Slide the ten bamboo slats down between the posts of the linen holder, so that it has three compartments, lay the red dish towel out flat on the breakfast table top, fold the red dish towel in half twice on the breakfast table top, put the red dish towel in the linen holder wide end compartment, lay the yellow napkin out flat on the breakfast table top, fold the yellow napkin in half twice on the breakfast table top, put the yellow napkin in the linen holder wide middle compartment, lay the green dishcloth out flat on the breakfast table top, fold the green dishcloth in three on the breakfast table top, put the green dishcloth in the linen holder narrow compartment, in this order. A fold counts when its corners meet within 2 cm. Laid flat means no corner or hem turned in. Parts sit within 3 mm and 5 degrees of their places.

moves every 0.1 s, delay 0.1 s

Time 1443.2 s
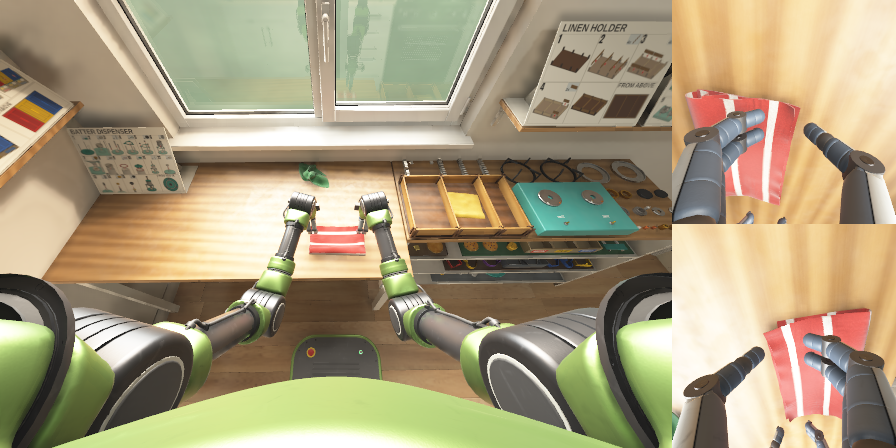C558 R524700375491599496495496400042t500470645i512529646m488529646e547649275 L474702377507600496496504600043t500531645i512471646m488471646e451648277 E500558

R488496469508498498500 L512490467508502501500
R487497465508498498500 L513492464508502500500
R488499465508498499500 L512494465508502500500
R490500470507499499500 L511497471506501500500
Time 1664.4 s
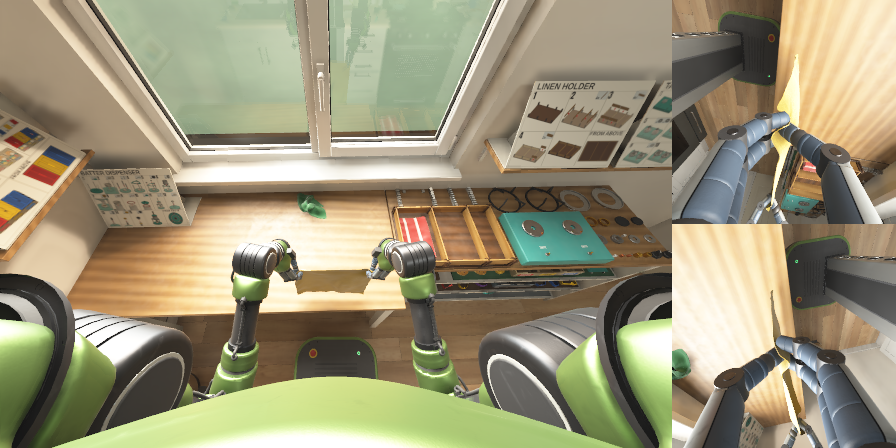C558 R528672312474596490496489401000t500495645i512500646m488503648e559652224 L467672311526596491493511599000t500502645i512497646m488496647e439652223 E500558

R501504472495500499500 L499505472495500500500
R501504472495500500500 L499504473495501500500
R502505473496500500500 L499504474495501500500
R502505473496499500500 L499504475496501500500
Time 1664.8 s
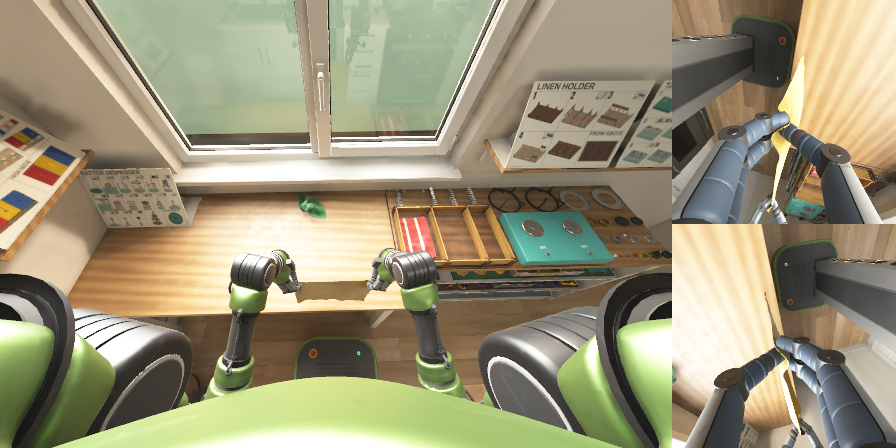C558 R528673304475596486496484401000t500495645i512500646m488503648e561650218 L467673303526596486494516598000t500502645i512497646m488496647e437649216 E500558

R502505474496499500500 L499504475496500499500
R502505475495499500500 L499503475496500499500
R502504477495500500500 L499503475496500499500
R502503478496500500500 L499502476496500500500
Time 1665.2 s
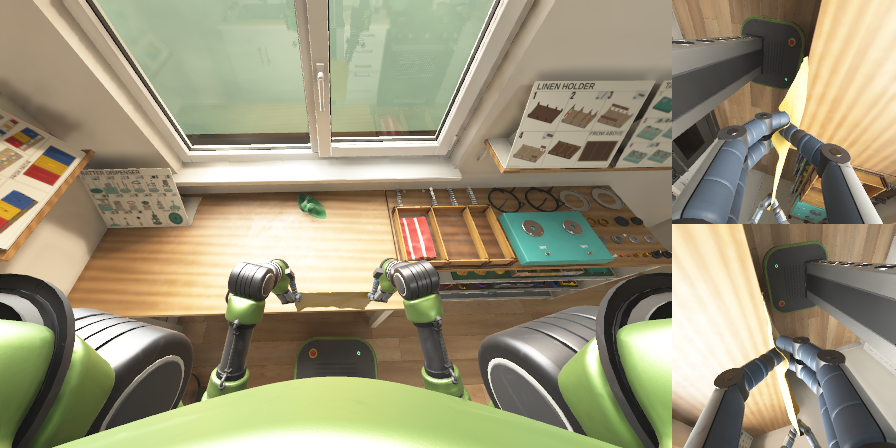C558 R528675296475595481497480402000t500495645i512500646m488503648e563647212 L467674295526595482494520598000t500502645i512497646m488496647e435647210 E500558

R501502479496500500500 L498502479496501500500
R501502482496500500500 L498502483496501500500
R501501486 L499501487
R501501491 L499501492498500500500
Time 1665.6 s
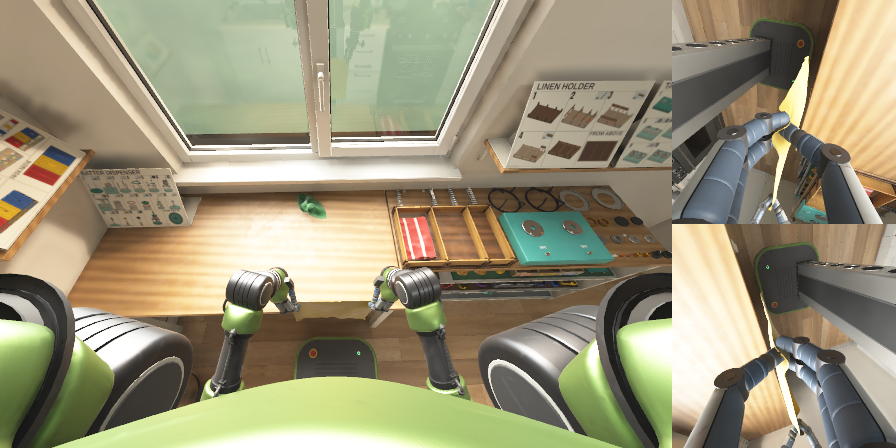C558 R528676290475594477497476403000t500495645i512500646m488503648e565645207 L466675289526594478495524597000t500502645i512497646m488496647e433645205 E500558

hold
L499500498
hold
hold
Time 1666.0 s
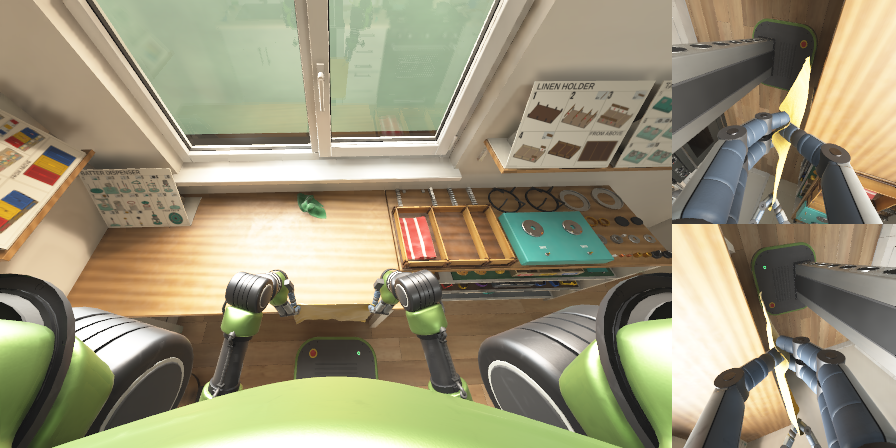C558 R528676288475594476497475403000t500495645i512500646m488503648e566644206 L467676287526594477495526597000t500502645i512497646m488496647e433644203 E500558

hold
hold
hold
R501503500e498504500 L499503500e502504500
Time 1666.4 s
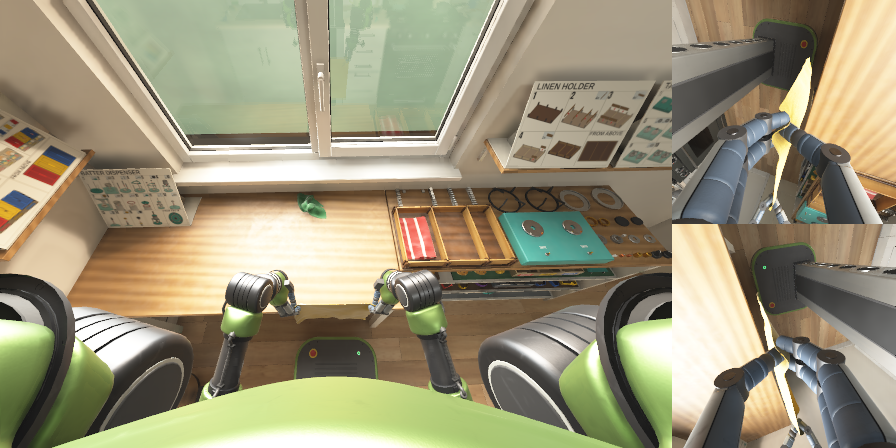C558 R528676288475594476497475403000t500495645i512500646m488503648e566644206 L467676287526594477495526597000t500502645i512497646m488496647e433644203 E500558

R501509500e498510500 L499509500e502510500
R501517500e498518500 L499517500e502518500
R501525500e498524499 L499525500e502524500
R501533500e499527498 L499532500e502527498
